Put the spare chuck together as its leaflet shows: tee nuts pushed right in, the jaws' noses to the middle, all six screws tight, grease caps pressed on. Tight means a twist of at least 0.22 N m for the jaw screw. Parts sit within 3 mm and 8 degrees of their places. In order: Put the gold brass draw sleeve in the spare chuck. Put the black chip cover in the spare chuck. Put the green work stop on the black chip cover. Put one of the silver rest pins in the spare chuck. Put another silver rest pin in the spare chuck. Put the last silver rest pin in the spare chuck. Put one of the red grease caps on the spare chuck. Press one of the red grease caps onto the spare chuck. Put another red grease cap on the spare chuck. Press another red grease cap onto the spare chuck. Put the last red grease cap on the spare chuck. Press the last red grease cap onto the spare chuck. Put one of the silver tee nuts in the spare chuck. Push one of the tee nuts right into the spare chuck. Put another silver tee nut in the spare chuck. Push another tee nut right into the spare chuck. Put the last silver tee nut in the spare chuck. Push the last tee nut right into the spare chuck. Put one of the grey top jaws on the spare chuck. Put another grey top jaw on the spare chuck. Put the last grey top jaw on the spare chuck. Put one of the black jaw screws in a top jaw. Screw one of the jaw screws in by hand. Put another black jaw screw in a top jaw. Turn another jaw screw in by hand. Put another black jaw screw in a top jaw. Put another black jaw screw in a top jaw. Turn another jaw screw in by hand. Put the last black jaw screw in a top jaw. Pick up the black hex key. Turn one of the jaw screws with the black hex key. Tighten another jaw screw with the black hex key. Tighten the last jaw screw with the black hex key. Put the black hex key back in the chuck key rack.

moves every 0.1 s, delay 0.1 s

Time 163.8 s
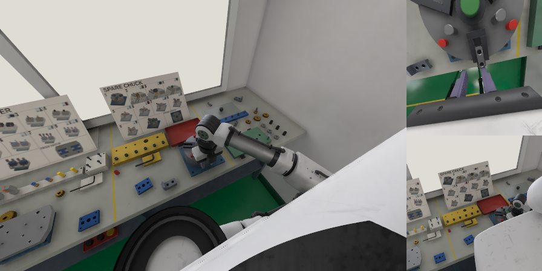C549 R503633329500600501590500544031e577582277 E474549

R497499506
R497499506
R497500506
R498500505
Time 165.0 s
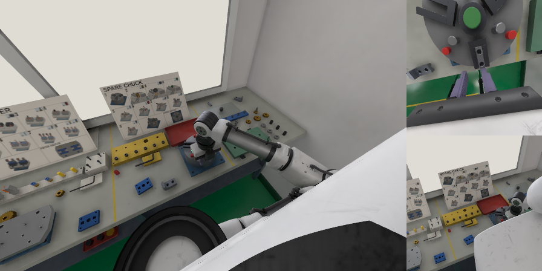C549 R502631331500600501590500543031e577581279 E474549

R500473498500506500497
R499472501500507500500
R496475505500508500500
R494479507500509500500
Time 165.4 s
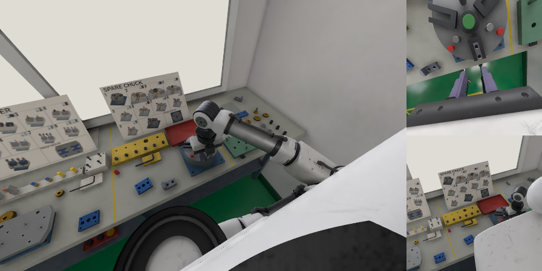C549 R502620332500600501594500534028e576576281 E474549

R492486510500512500500e494485513
R490491512500514500500
R489495514500515500500
R488497515500516500500
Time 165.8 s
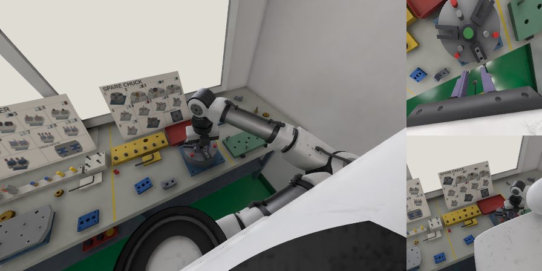C549 R498614336500600501599500515028e573570288 E474549

R487499516500516500503
R486499517500515500500
R485499517500515501500
R486499517500516501500
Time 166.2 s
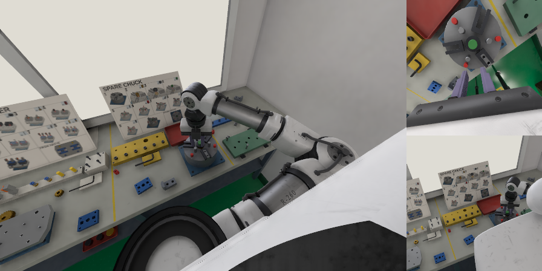C549 R492614343500600501600500492031e569568296 E474549

R486498517500516500495
R486498517500515500500
R486499517501515500500e487491516
R488499517501515500505
